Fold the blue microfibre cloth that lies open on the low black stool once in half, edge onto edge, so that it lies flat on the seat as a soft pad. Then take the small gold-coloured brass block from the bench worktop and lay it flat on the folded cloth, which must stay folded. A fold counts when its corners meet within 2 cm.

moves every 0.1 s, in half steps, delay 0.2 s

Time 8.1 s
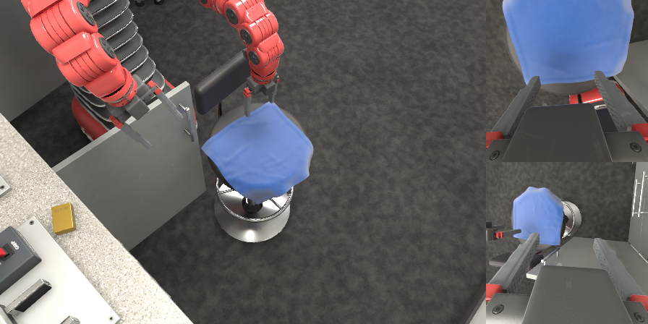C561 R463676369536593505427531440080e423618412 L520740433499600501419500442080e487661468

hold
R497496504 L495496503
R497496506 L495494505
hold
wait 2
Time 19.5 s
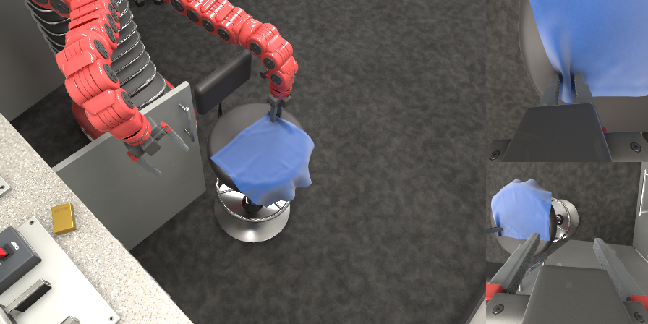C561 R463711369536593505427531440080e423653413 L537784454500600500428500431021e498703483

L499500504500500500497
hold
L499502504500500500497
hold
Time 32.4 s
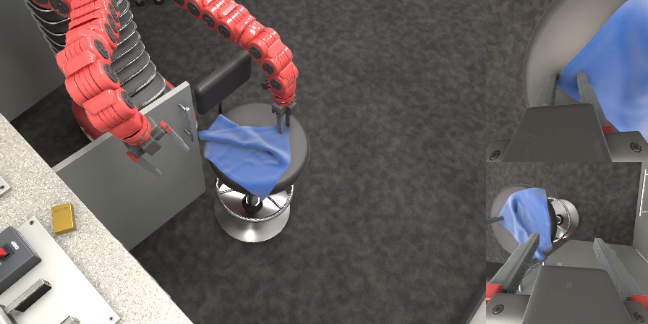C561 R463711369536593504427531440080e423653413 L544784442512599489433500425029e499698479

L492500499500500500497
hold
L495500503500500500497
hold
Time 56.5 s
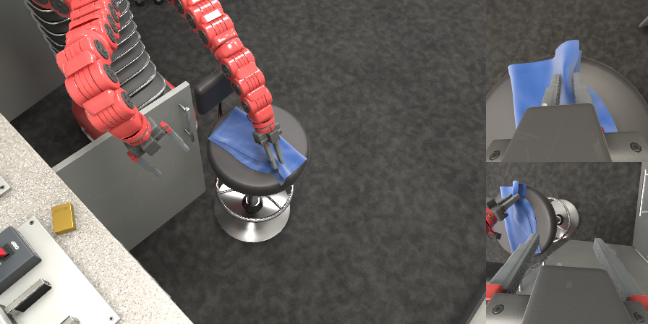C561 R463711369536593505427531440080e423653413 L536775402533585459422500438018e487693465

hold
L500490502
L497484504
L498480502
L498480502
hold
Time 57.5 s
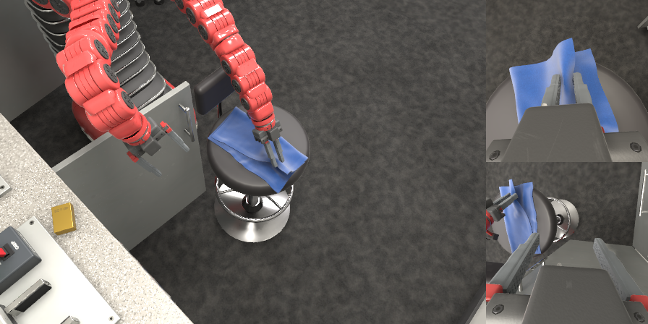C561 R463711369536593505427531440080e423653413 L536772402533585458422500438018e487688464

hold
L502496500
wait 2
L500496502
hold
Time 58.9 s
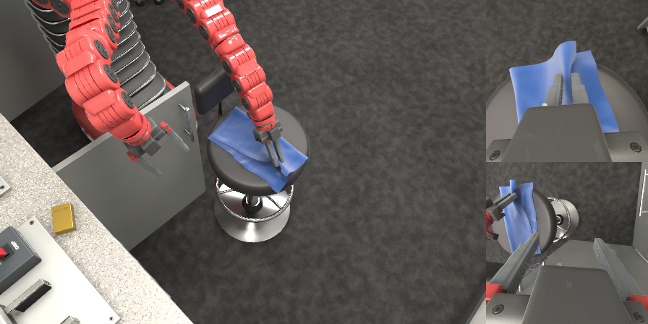C561 R463711369536593505427531440080e423653413 L537772402533584458422500438012e487688465

L498496502500500500497
hold
hold
hold
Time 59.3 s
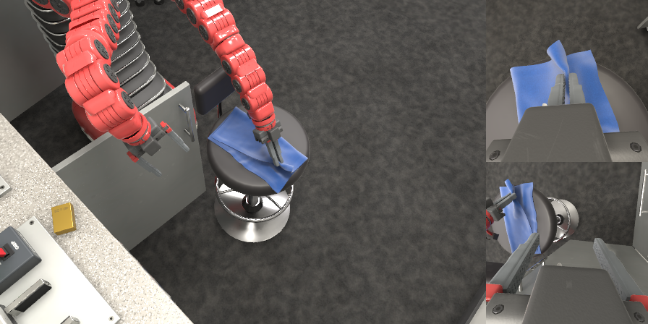C561 R463711369536593505427531440080e423653413 L537772402533584458422500438006e487688465

L498500500
L494500499
L491502496
L491500494502500500500
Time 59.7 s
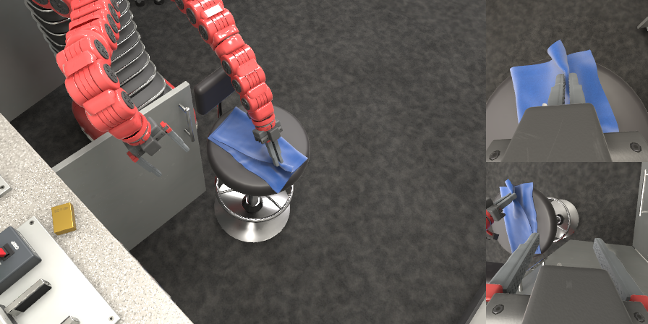C561 R463711369536593505427531440080e423653413 L536772402533585458422500438006e487688465

L489502494
L491502494
L490502498
L494500499
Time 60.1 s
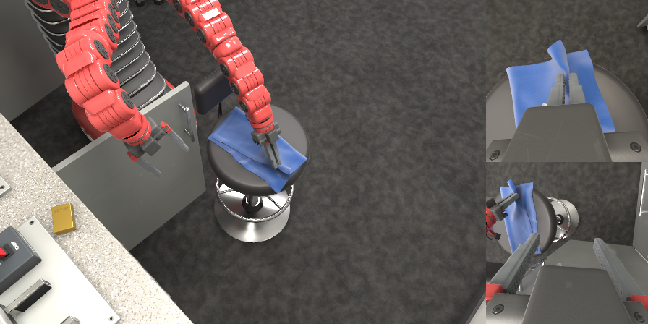C561 R463711369536593505427531440080e423653413 L535773400533585459422500438006e486690464

hold
hold
hold
L496498501
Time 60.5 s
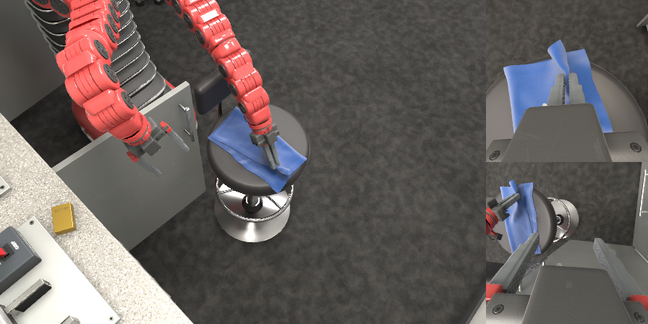C561 R463711369536593505427531440080e423653413 L534774400533585459422500438006e485691464

L494498499500500500514
L493498497
L494496497500500500534
L493496497
L491494496500500500523
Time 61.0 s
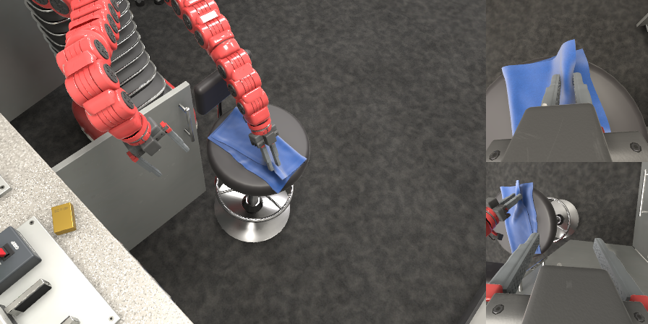C561 R463711369536593505427531440080e423653413 L533774399533585459422500438025e484692463

L487492494
L487488494500500500506
L489480496
L492472501
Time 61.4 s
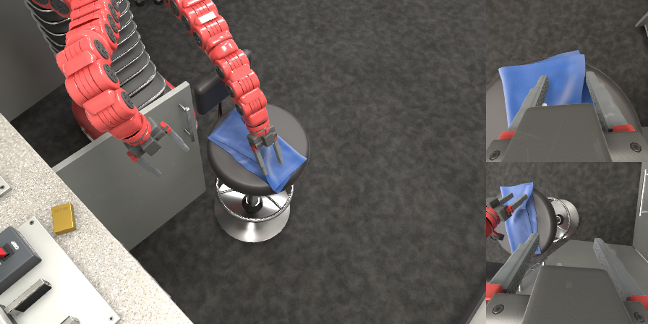C561 R463711369536593505427531440080e423653413 L532773398533585459422500438060e483692463

L493468507504500503500
L492470519509500508507
L490468531514500513500
L489462539519500516503
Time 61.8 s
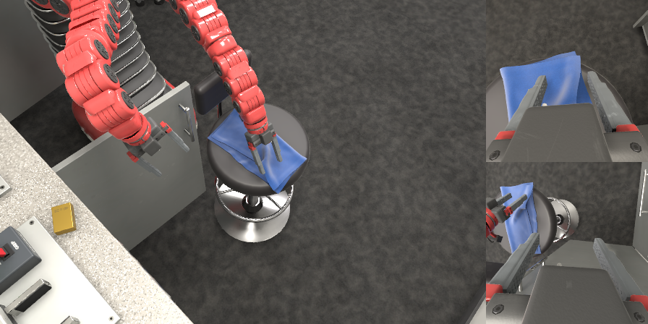C561 R463711369536593505427531440080e423653413 L530769398532586460422500438066e483686461

L489462537517500515500
L490472533516500513500
L494484519
L496492511505500505500
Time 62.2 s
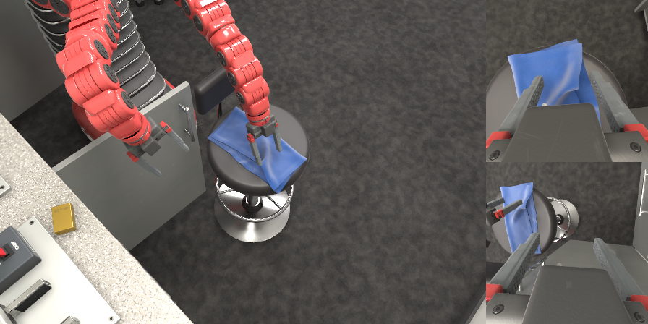C561 R463711369536593505427531440080e423653413 L528763403525591468422500438070e485678461

hold
hold
hold
L503504507502500500491
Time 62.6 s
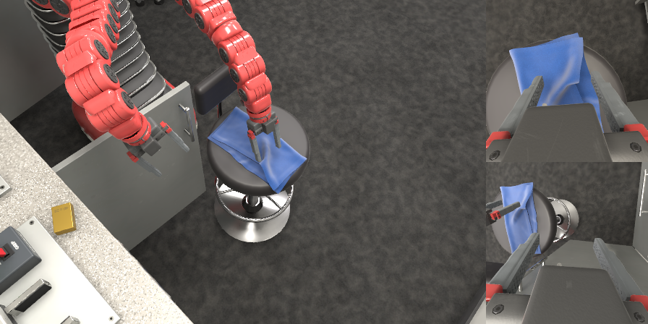C561 R463711369536593505427531440080e423653413 L528762405522593471422499438070e486676462

L506512513502500500472
L508524522
L509530526502500500474
L511534530504500503500
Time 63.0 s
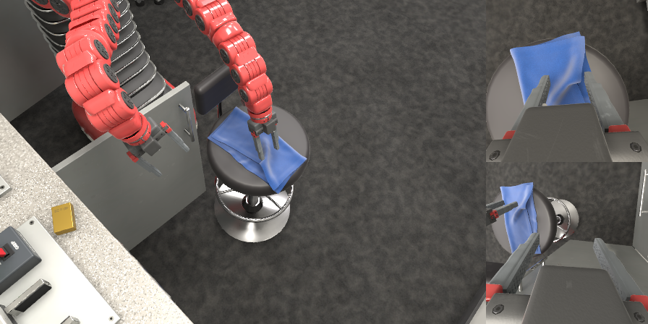C561 R463711369536593505427531440080e423653413 L528763406522593472422500438043e486678462

L513532529504500503486
L512534525
L507534518500500498500
L504534509496500497500
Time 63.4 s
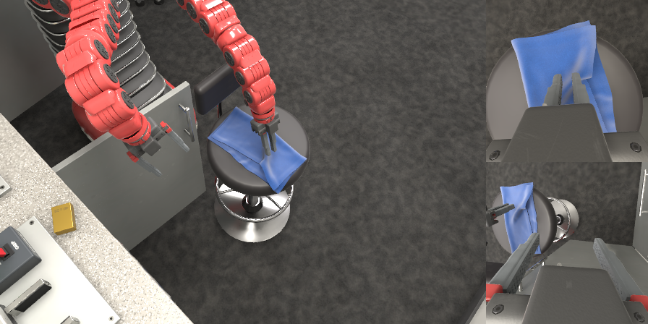C561 R463711369536593505427531440080e423653413 L531770411521594474422500438014e488682464

L502532500495500495500
L503532494495500495500
L501532492493500495500
L503524493
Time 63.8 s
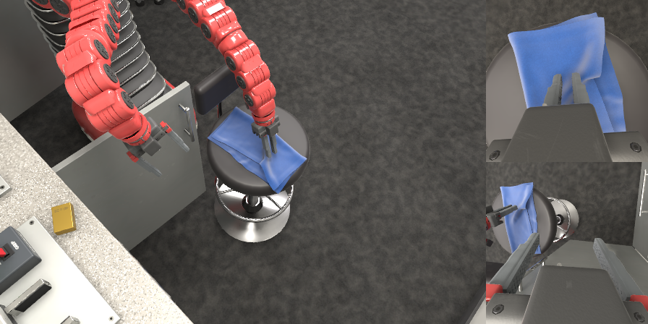C561 R463711369536593505427531440080e423653413 L531776412522594473422500438014e489687465

L498522498494500497500
L497510495
L492500490496500497500
L486496485496500497500
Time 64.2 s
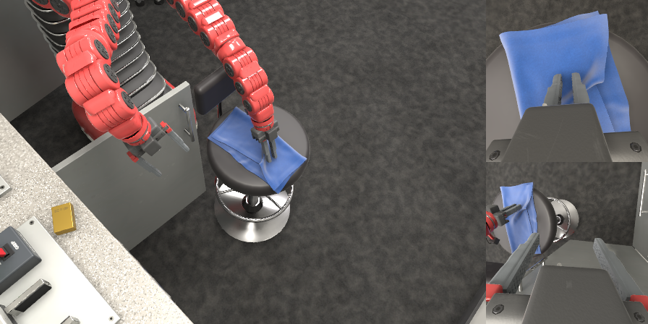C561 R463711369536593505427531440080e423653413 L532781411524592470422500438014e487696467

L481498482496500497500
L479498480495500495500
L480496476495500495500
L480498478
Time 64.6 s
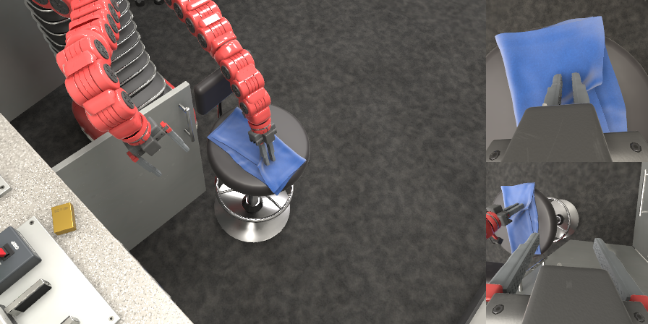C561 R463711369536593505427531440080e423653413 L530781407525592468422500438014e486696466

L482496478496500497500e482526497
L483496483496500497500e484516497
L486494487e489500494
L488486498500500500500e495494495
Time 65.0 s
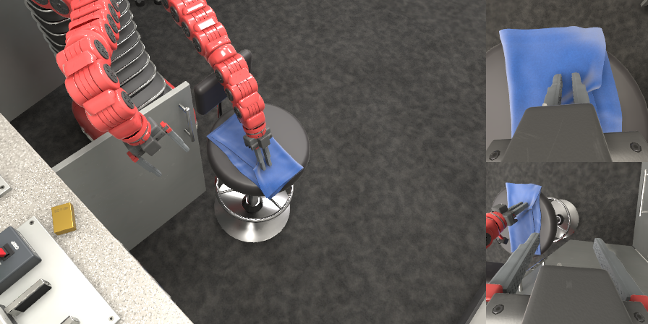C561 R463711369536593505427531440080e423653413 L527782403527590466422500438014e482699464

L493472503502500502500e501474496
L492452509505500505500
L490442512509500508500
L490444512511500508500
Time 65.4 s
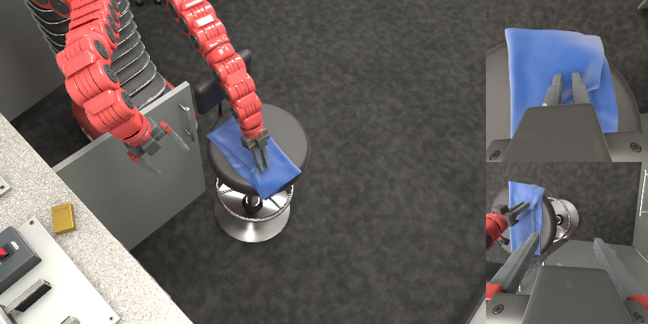C561 R463711369536593505427531440080e423653413 L525779402527590466422500438014e481694462

L494454511509500506500
L497474506
hold
L500494502502500502500
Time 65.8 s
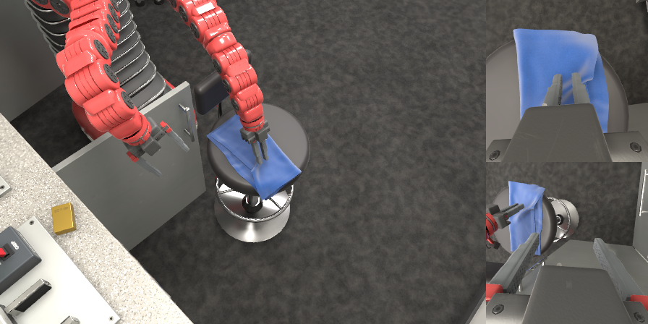C561 R463711369536593505427531440080e423653413 L524770404524592470422500438014e482683460

hold
hold
hold
L497502504500508500504
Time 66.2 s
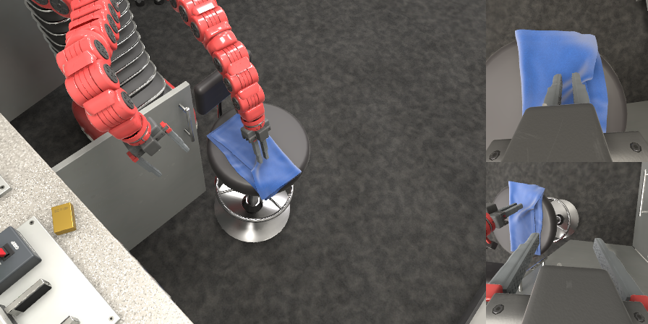C561 R463711369536593505427531440080e423653413 L524769403523593471421500438014e483682460

L499504506498516500512
L501506508498526500500
L502506511496534499520
L500506512496540499500
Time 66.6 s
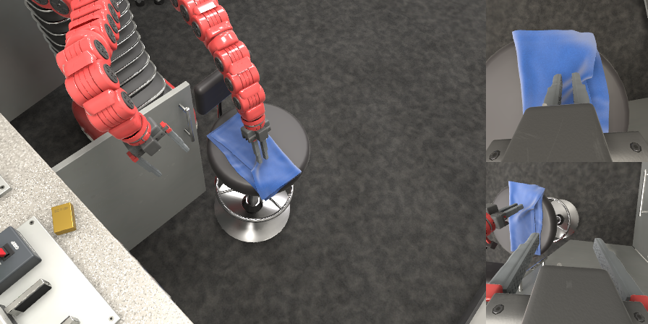C561 R463711369536593505427531440080e423653413 L523770404521593470418500443021e483682461

L498506512496542501508
L499508514496542501500
L500508512496542501508
L499510514496542501500
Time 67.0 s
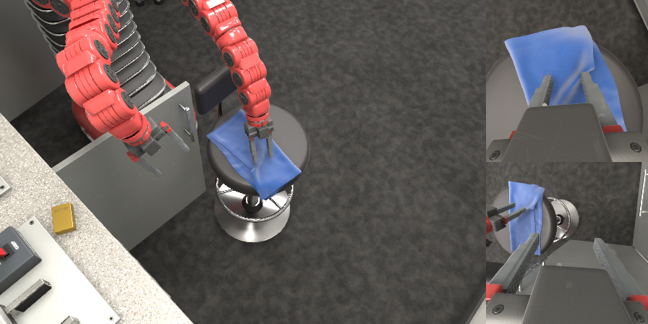C561 R463711369536593505427531440080e423653413 L524772406514592464407499464042e489682465

L498508512496540501504
L496512509494536501500e523562531
L499516508494528501500e510564524
L499520506492516501500e507554520
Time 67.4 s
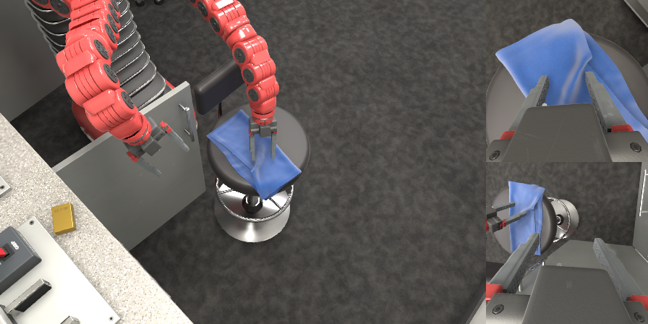C561 R463711369536593505427531440080e423653413 L523774408504592460401499488054e495687471

L498526502492506501500e498550512
L496526497490502500500
L496526497
L498524502494500499500
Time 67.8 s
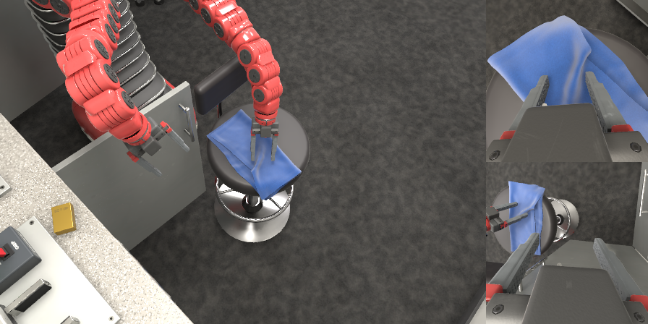C561 R463711369536593505427531440080e423653413 L524778408499590456400498498054e497695475

L496514499494500499500e487530502
L498508502e493512503
L497502504e498504500
hold
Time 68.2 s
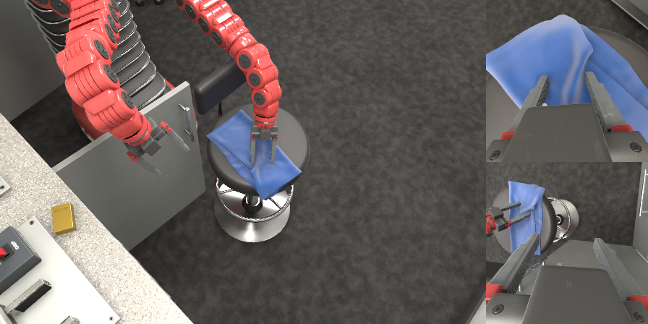C561 R463711369536593505427531440080e423653413 L524782407499588453400498498054e495703476

hold
hold
L495500507500498500507
Le498506500
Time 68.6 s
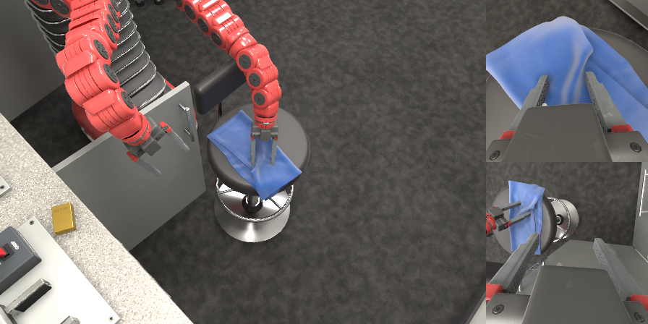C561 R463711369536593505427531440080e423653413 L524782407499588452400498498054e494703475

L497500507
L495502507
L497500507500500500507
L497500507
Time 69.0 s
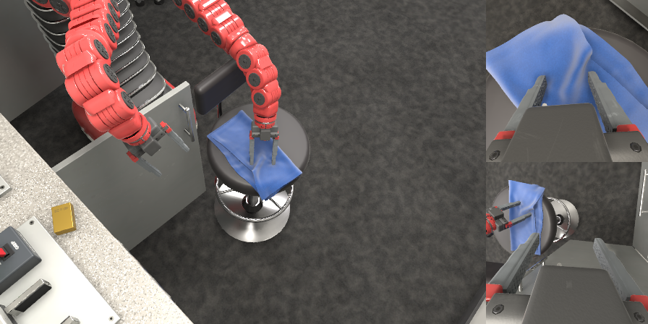C561 R463711369536593505427531440080e423653413 L524782407500588452400499498061e494702475

L497500507502500500508
L499500508
hold
L498500510500500502500e501512504
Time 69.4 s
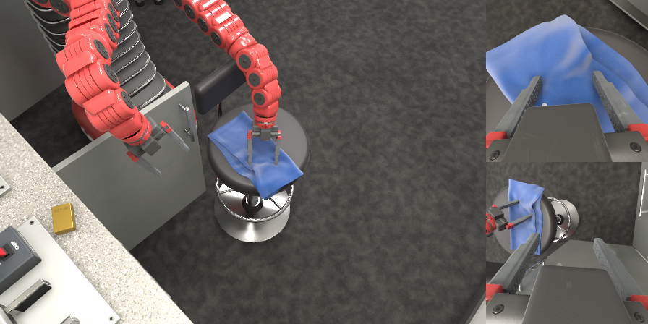C561 R463711369536593505427531440080e423653413 L524782407500588452400499498075e494703475

Le501512504
hold
L495500505
hold
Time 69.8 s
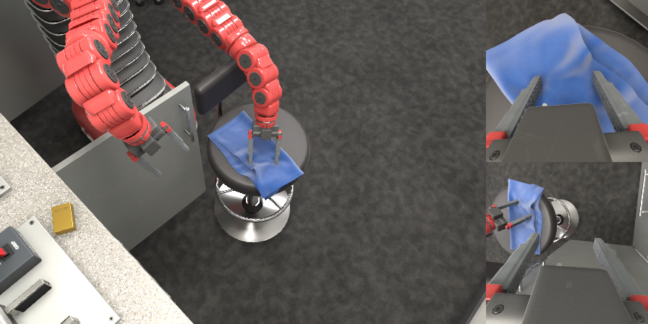C561 R463711369536593505427531440080e423653413 L525782408499588452400498498075e494704476

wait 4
L498500512504498501500
L502500521506496501500e512466490
L508500532510494502500e516456491
L512500543514494501500e517460495
L513500549518492501500e508482499
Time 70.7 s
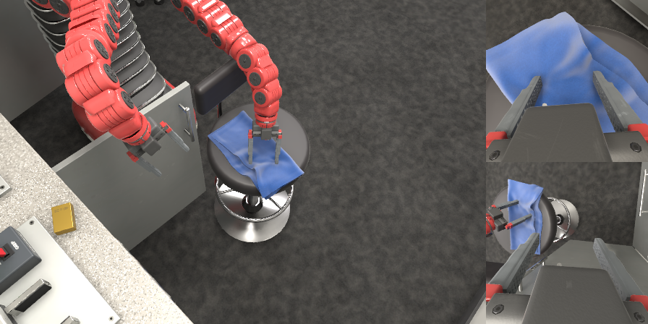C561 R463711369536593505427531440080e423653413 L525782408500588453400499497075e494703476

L514500547518494501500e504500503
L513500541514494503500e501510504
L508500532512496502500
L504490521510496502500
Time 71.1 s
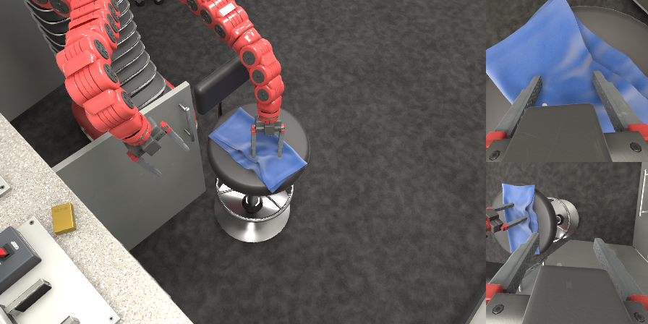C561 R463711369536593505427531440080e423653413 L528782415502592460400499493075e497694475

L501478514508498501500
L498460510508500501500
L496448509510500502500
L497448506510500500500
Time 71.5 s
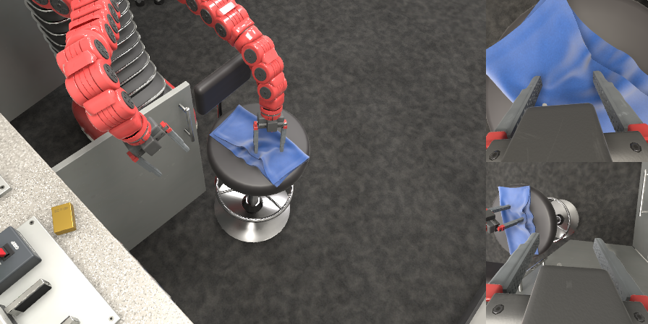C561 R463711369536593505427531440080e423653413 L530781419502594465400498491075e497693474

L499456504508500499500
L499476506
hold
L500494502
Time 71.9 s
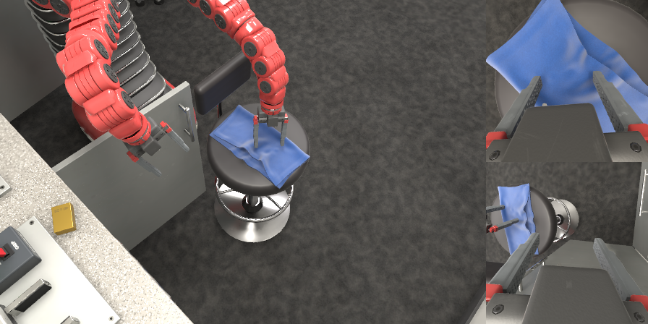C561 R463711369536593505427531440080e423653413 L529773420501595470400499491075e497684472

hold
hold
hold
L501498492498494500497
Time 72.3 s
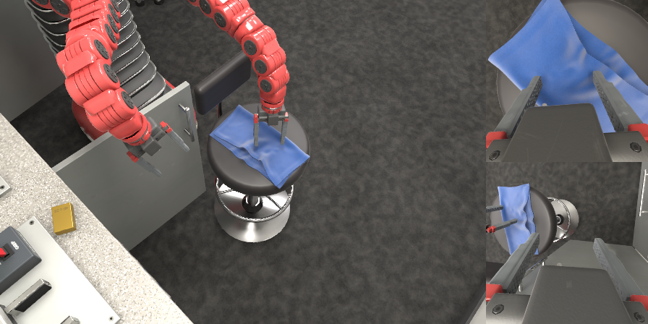C561 R463711369536593505427531440080e423653413 L529772420501596471400498491075e497683472

L501500482494486499489
L504502466491476496500
L506502456487468495493
L507502450485464493500
